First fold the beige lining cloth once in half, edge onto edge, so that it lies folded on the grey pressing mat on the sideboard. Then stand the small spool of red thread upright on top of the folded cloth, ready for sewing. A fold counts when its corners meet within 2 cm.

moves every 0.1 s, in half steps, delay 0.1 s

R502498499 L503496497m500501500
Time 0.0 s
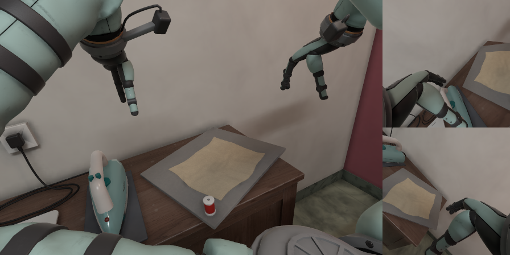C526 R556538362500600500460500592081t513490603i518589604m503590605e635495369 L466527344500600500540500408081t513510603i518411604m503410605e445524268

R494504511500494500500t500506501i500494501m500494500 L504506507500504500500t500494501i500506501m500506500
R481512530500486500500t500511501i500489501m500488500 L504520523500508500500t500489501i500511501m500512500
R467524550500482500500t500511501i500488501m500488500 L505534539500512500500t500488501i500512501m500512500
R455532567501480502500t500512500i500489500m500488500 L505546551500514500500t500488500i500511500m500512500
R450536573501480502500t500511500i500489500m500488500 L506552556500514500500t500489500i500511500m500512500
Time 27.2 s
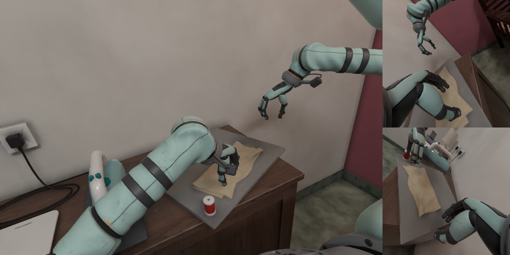C526 R558576412500600500401500516030t512518605i517561605m503560605e650545386 L514588358507599509444511418047t512490604i518431605m503431605e446571289

L507550502509508495500
L502542499503504497500
L500528497502502499500
L500514497
L502504499
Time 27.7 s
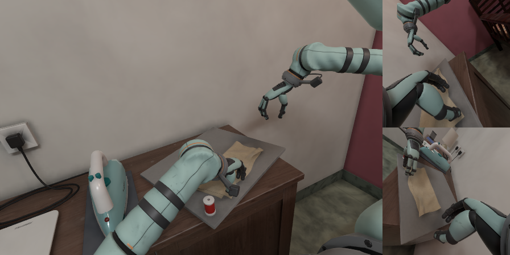C526 R558576411500600500401500516030t512518605i517561605m503560605e650545386 L516601360511599513439517423047t512490604i518431605m503431605e450584286

R502498499 L500504500
L494504502t501500500
L489502502
L486502502
L484502503
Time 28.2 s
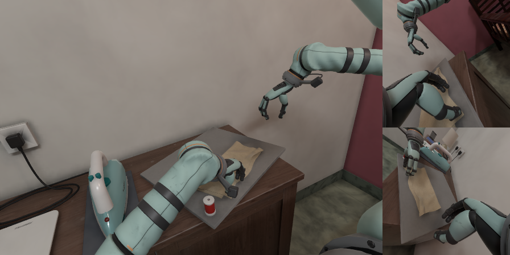C526 R559576411500600500401500516030t512518605i517561605m503560605e650545386 L516601360511599513439517423046t515489604i518431605m503431605e450584285

L486502502t497503501
L487502501t496504501
L490502501t495505501
Lt494506500
L497502500t493507500
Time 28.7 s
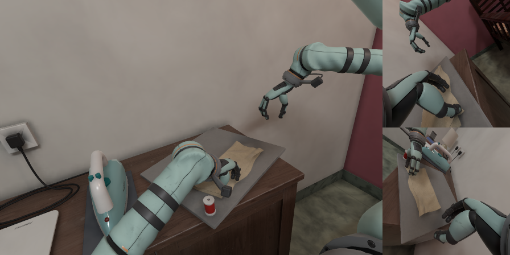C526 R559576411500600500401500516030t512518605i517561605m503560605e650545386 L513601361511599513439517423043t517487605i518431605m503431605e449583284

Lt492508500
Lt492508500
hold
L495502497t493508499
L492502497
L490502495
L492500497t496507499
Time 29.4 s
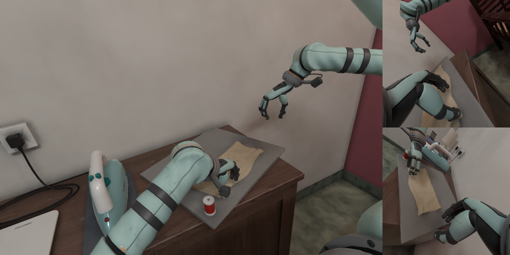C526 R559576411500600500401500516030t512518605i517561605m503560605e650545386 L512601361511599513439517423047t511490604i518431605m503431605e449583283

L495498497
L497494497t499505500
L499484496
L500476497t502500500
L502466499497498503500t504496500
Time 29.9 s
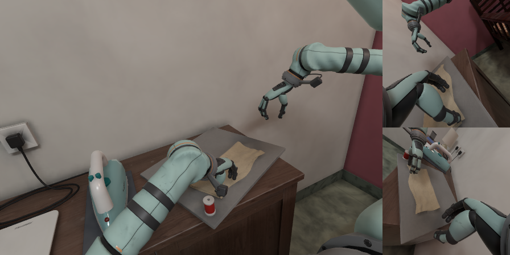C526 R559576412500600500401500516030t512518605i517561605m503560605e650545386 L511599361511598514439517423053t508496604i518431605m503431605e448581282

L502454499492494507500t504495500
L495442491490492506500
L486436481490492506500e487444509
L473456460490492506500
L460482445491492505500
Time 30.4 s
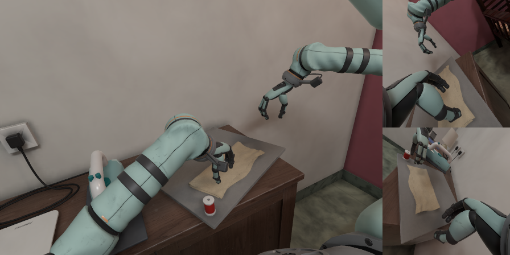C526 R559576412500600500401500516030t512518605i517561605m503560605e650544386 L508586358505600507443508418048t512491604i518431605m503431605e445569287

L457496445491492505500t500499500
L463500452490494506500
L473502463494496505500
L481500472
L488498484
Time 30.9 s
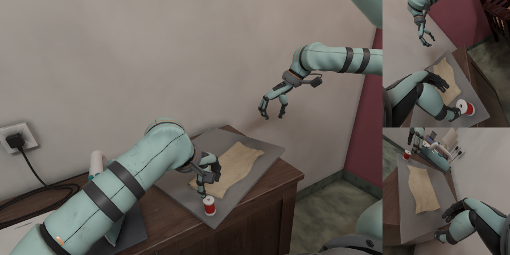C526 R559576411500600500401500516030t512518605i517561605m503560605e650544386 L498585345500600501448500415047t512491604i518431605m503431605e441559271

hold
hold
hold
hold
L500498497
hold
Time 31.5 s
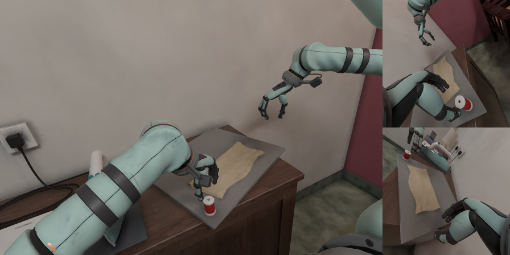C526 R559576411500600500401500516030t512518605i517561605m503560605e650544386 L497585344500600500448500415047t512491604i518431605m503431605e440558268

L500498497
L500498497
hold
hold
L503514497t500498500i500501500
L506532498t501494500i500504500m500502500
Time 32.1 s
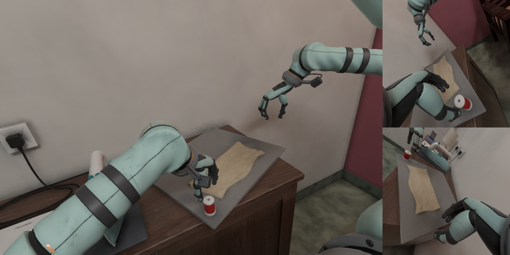C526 R559576411500600500401500516030t512518605i517561605m503560605e650544386 L497587344500600500448500415047t512490604i518431605m503431605e440558267

L504540499t500499500i500501500m500501500
L502540499500500500500t500495500i500503500m500502500
L502532496t500501500i501500500e504534499
L502522496i501500500
L502510499i500499500
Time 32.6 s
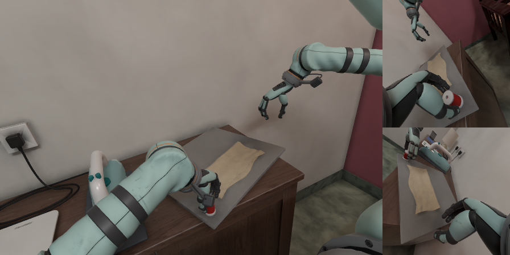C526 R559576411500600500401500516030t512518605i517561605m503560605e650545386 L497597344500600500448500415041t513487604i518434605m503433605e441566266

hold
hold
Lt500497500i500503500m500503500
Lt500495500i500505500m500505500
Li500505500m500505500
Lt500496500i500505500m500505500
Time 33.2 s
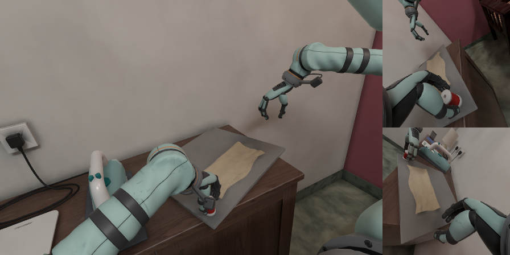C526 R559576411500600500401500516030t512518605i517561605m503560605e650545386 L497598344500600500448500415035t513484604i518437605m503437605e441566266

Lt500496500i500505500m500505500
Li500505500m500505500
Lt500497500i500506500m500505500
Lt500497500i500506500m500505500
Lt500496500i500506500m500505500
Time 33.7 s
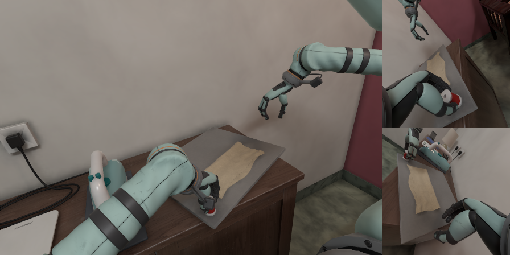C526 R559576411500600500401500516030t512518605i517561605m503560605e650545386 L497598344500600500448500415023t513480604i518445606m503444605e441566266

Lt500496500i500506500m500505500
Lt500496500i500506500m500505500
Lt500496500i500506500m500505500
Lt500501500i500502500m500505500
Lt500501500i500501499m500506500
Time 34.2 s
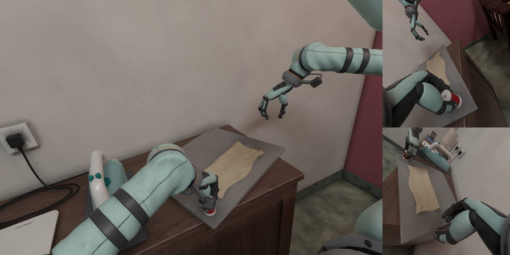C526 R559576411500600500401500516030t512518605i517561605m503560605e650545386 L497598344500600500448500415013t513477605i518452606m503451606e441566266

Lt500495499i500505498m500501499
Lt501489498i499507498
hold
Lm500502499
Li500507498
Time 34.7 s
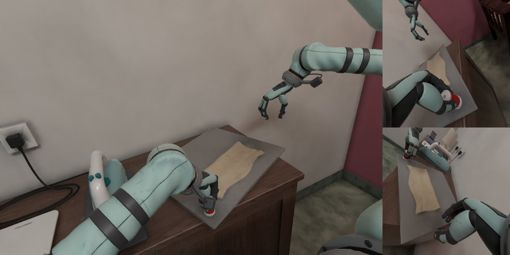C526 R559576411500600500401500516030t512518605i517561605m503560605e650545386 L497598344500600500448500415011t513476605i518453606m503452605e441566266

L502492499
L502482499
L502466499
L504452505t501490497i499507497
L511444522
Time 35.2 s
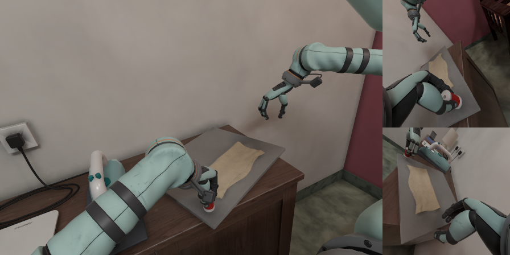C526 R559576411500600500401500516030t512518605i517561605m503560605e650545386 L498593344500600500448500415011t513476605i518453606m503452605e441564267

L517446541
L525464558
L531484569
L534492572t501489497i499508497m501503498
L535496573
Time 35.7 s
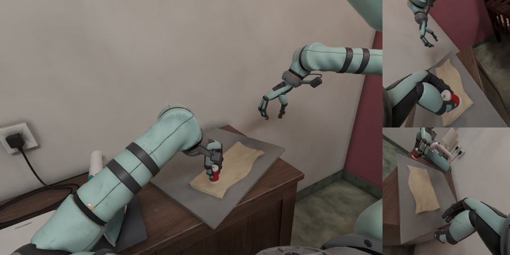C526 R559576412500600500401500516030t512518605i517561605m503560605e650545386 L505584360500600499448499415010t512476604i518454605m503452605e444562290

L534498574
L532498573t502489497m500503499
L531504571e542522569
L530514567
L522532550
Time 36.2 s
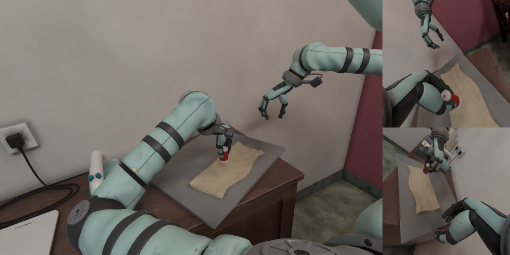C526 R559576412500600500401500516030t512518605i517561605m503560605e650545386 L513585379500600499448499415010t513475604i518454605m504452605e453564307

L514546531
L506546513
L501538502
L500526497
L500516497
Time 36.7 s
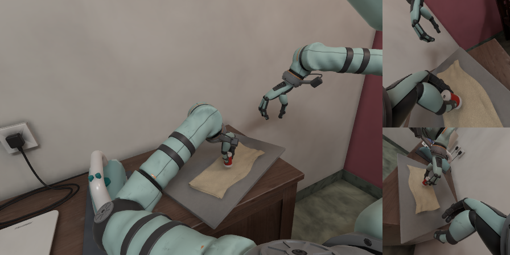C526 R559576411500600500401500516030t512518605i517561605m503560605e650545386 L515596385500600500448500415010t513475604i518454605m503452605e458573311

hold
hold
hold
Lt501494499i499504499m500502500
Lt500501500i500501500m500501500
Li500499500m500499500
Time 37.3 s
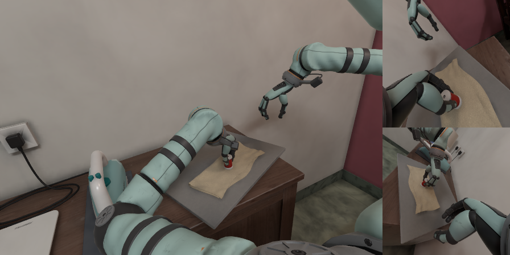C526 R559576412500600500401500516030t512518605i517561605m503560605e650545386 L516597385500600500448500415010t513476604i518453606m503452605e458574311

Lt500501500i500499500m500498500
Lt500501500i500498500m500497500
Lt500502500i500497500m500497500
Lt500508500i500488500m500489500
Lt500513500i500483500m500487500
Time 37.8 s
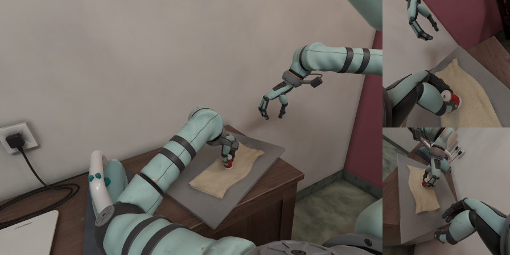C526 R559576412500600500401500516030t512518605i517561605m503560605e650545386 L516597385500600500448500415017t512479604i518450606m503449606e458574311

Li500485500m500486500
Lt500505500
Lt501500500
Lt500499500
Lt500499500
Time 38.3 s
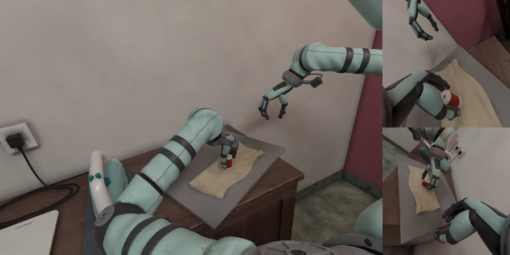C526 R559576412500600500401500516030t512518605i517561605m503560605e650545386 L516597385500600500448500415043t513489605i518433606m503433606e458574311

hold
R503494497 L500492497
R507490496 L500480497
R512484495 L500462497
R517476495 L500444497
R523470493 L498430494
R529466491 L492416488
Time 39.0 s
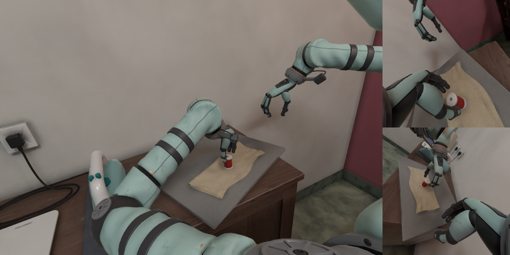C526 R561573411500600500401500516030t512518605i517561605m503560605e652543385 L515590385500600500448500415043t513489605i518433606m503433606e458569313

R530462492 L481416472
R530460492 L466428455e475462471
R529460491 L458440443
R529462491 L456448440
R527466492 L458454443
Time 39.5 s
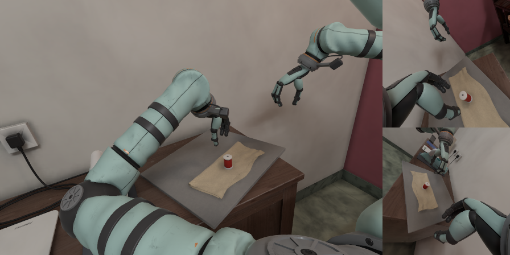C526 R569564409499600500401499516030t512518605i517561605m503560605e659538381 L509570377500600501448500415043t513489605i518433606m503433606e451556307

R523470493 L463460452
R520474496 L470468460
R516480497 L478474469
R510486496 L484482479
hold
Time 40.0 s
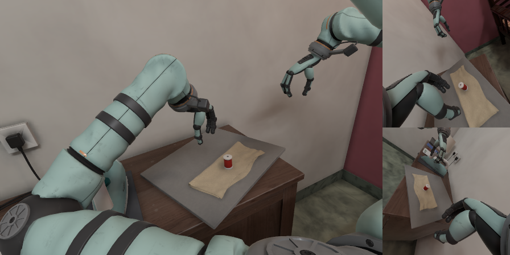C526 R575557408500600500401500516030t512518605i517561605m503560605e663535378 L499561365500600501448500415043t513489605i518433606m503433606e445549294

hold
hold
hold
hold
hold
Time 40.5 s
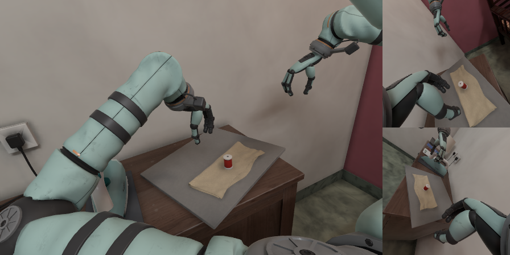C526 R576556408500600500401500516030t512518605i517561605m503560605e663534378 L498560364500600500448500415043t513489605i518433606m503433606e445548293

hold
hold
hold
hold
hold
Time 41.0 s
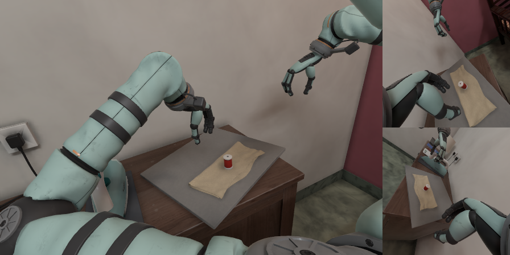C526 R576556408500600500401500516030t512518605i517561605m503560605e663534378 L498560364500600500448500415043t513489605i518433606m503433606e445548293

done
